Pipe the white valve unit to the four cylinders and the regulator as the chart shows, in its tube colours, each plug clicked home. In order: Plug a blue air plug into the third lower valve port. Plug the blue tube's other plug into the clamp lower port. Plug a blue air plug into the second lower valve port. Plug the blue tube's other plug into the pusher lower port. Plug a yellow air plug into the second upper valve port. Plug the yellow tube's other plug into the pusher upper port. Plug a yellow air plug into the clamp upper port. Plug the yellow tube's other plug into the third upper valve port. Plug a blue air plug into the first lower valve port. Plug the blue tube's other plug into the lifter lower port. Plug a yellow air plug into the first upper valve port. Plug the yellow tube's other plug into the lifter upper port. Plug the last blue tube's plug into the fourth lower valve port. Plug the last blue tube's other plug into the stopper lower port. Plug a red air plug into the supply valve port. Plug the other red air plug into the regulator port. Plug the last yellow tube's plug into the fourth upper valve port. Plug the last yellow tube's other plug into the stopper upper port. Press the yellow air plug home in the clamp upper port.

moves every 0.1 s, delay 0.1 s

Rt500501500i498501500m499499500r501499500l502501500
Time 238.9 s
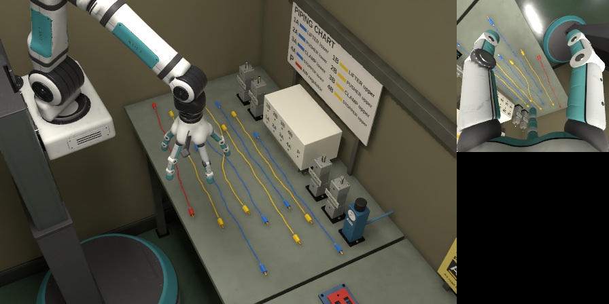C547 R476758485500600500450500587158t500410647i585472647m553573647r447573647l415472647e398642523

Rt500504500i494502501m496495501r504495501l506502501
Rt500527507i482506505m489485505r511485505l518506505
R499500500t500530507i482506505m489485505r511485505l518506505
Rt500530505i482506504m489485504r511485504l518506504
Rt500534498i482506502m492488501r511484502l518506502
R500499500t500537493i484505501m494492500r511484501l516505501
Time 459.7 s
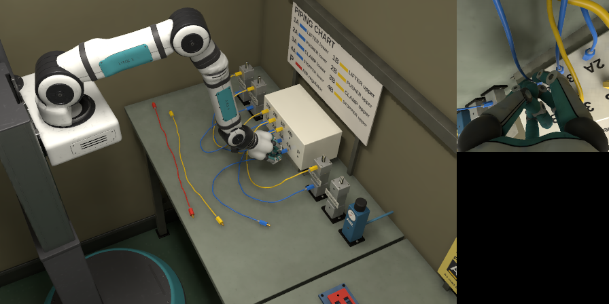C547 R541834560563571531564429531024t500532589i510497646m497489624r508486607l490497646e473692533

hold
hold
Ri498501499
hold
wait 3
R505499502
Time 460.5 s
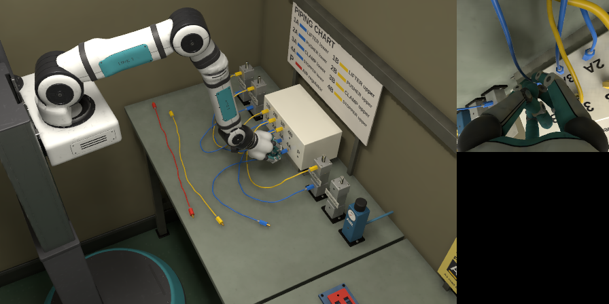C547 R541834560563571531564430531024t500532589i509497647m497489624r508486607l491497648e473692533

R510498504
R510498505l501501499
R509497504i498503499l502503498
R511497505i498507498l503507497
R512496505i497511498l504511496
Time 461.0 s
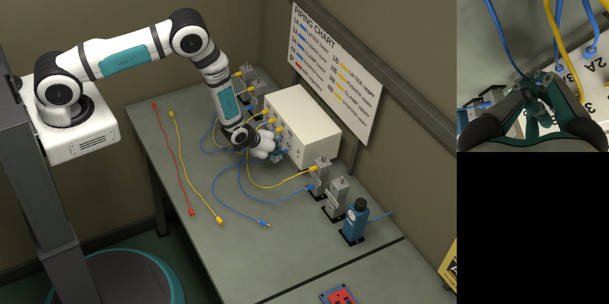C547 R543834561563572531565430531024t500532590i508493647m497489624r508486607l491493647e473692533

R513495505i497514497l505515495
R513494506i496514497l507515495
R514494506i495515496l507515495
R512494505
R508495503
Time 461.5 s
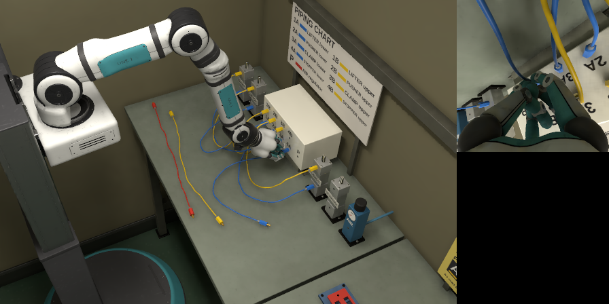C547 R544833561562572530565431531024t500532589i507496647m497489624r508486607l491497647e473692533

R504497501
R504498501
hold
Ri500497499l502497498
Ri502494500l503494498
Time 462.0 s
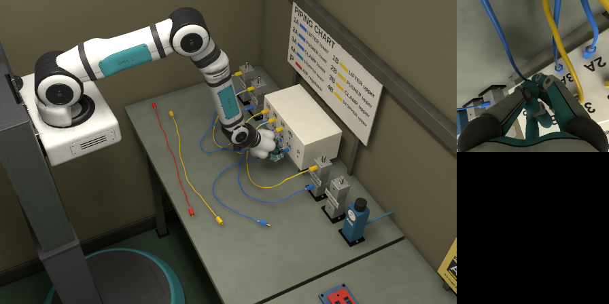C547 R543833561562572530565431531024t500532590i507500647m497489624r508486607l491500647e473692533

Ri507496501l493495501
Ri509502501l491501501
Ri511508500l489508500
Ri511510500l489510500
Ri506506500l497504500
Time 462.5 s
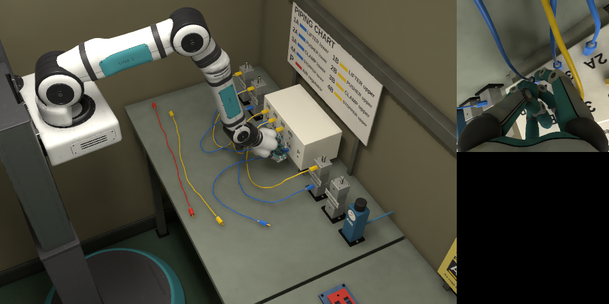C547 R545833561563571531564430531024t500532589i517499647m497489624r508486607l482499647e473692533

Ri499498500l503497500
Ri495494500l506494500
hold
Ri497497499
Rl501499499
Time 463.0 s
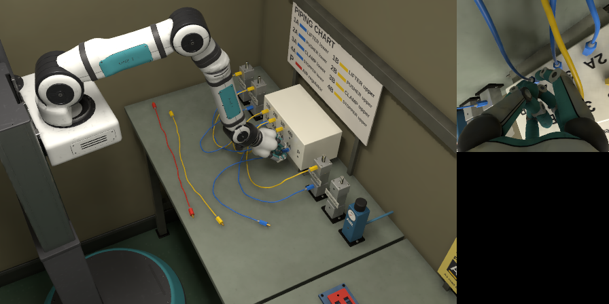C547 R545833561563571531564429531024t500532589i517496647m497489624r508486607l484496647e473692533

Ri499499500
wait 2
R493492495
R487485489500501500500
R482478480500504500500
R480476472500508500500
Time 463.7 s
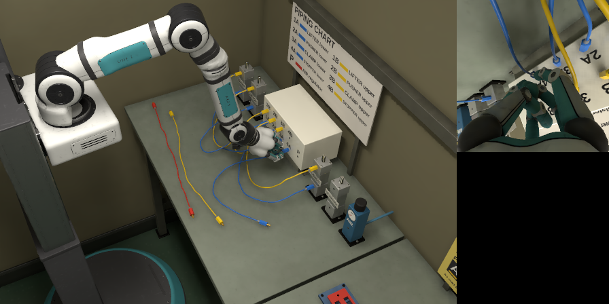C547 R542829558564571530564429530024t500532590i516495647m497489624r508486607l485495646e472688532

R481477467500512499500
R483480465500516499500
R485483463500518500500
R485485461500518500500
R486488459500518500500
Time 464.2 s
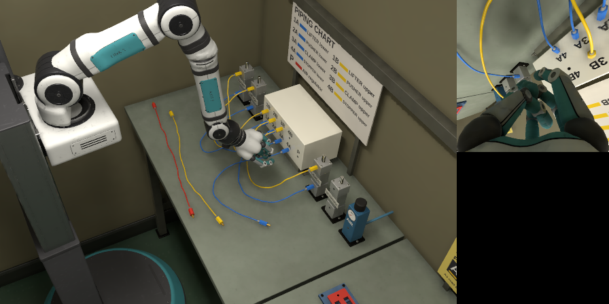C547 R533818540570570513569429513024t500532589i516495647m497489624r508486607l485495646e468675528

R487491458500518499500
R488495458500519499500
R489498458499519500500
R489504458499518500500
R489510459500518499500
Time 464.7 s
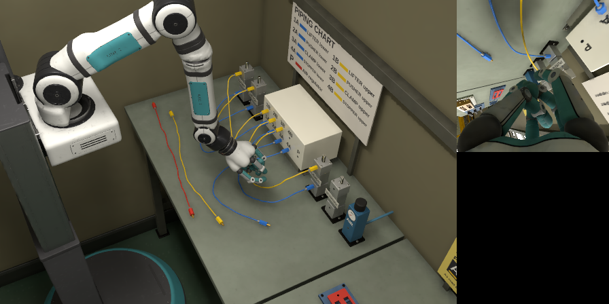C547 R527815517571570490569429490024t500532590i516495647m497489624r508486607l485495646e466671522

R490518462500518499500
R492525467499517500500
R494533474499513500500
R495536482500508500500
R497532490
